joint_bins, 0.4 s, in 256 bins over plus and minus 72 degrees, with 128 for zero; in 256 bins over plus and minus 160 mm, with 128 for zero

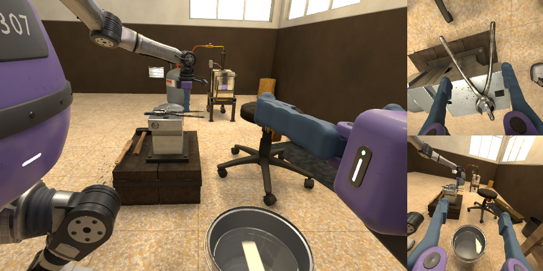R joints 19 21 -11 87 -74 77 -73, 501 -124 492, 9 99 -7, 99 -9 -6, 100. L joints 9 62 -13 60 -114 74 -21, 370 676 280, -1 0 -100, 0 -100 0, 100. Torso joints 5. Camera 373 -298 548, 8 92 -39, 100 -7 3

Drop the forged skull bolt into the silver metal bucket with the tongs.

128 128 128 128 128 128 128 255 129 127 127 127 128 129 127 254 128
